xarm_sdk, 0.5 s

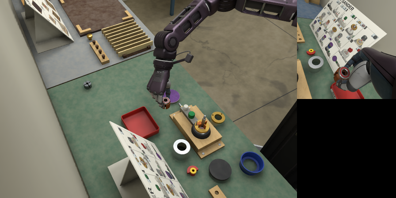R 559 -284 185, -11 19 -98, 85 53 0, 19, tips 13 16 104, 13 57 105, 5 38 53, -8 35 48, -18 35 43. Base. Camera 873 152 861, -31 -54 -78, -87 50 0
arm.set_servo_cartesian([559.3, -284.3, 184.7, 179.8, -12.8, 121.7])
arm.set_gripper_position(200)
arm.move_thumb(12.7, 15.8, 104.3)
arm.move_index(12.8, 57.4, 105.3)
arm.move_middle(5.4, 37.5, 53.1)
arm.move_ring(-8.4, 34.6, 47.7)
arm.move_little(-18.2, 35.1, 42.8)
base.move(0.0, 0.0, 0.0)

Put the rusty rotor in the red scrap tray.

arm.set_servo_cartesian([619.2, -333.8, 151.9, 179.7, -12.4, 101.2])
arm.set_gripper_position(40)
arm.move_thumb(12.6, 25.5, 103.4)
arm.move_index(13.7, 48.7, 103.5)
arm.move_middle(5.5, 37.5, 53.0)
arm.move_ring(-8.5, 34.8, 47.5)
arm.move_little(-17.8, 34.7, 43.2)
base.move(0.0, -0.2, 0.0)
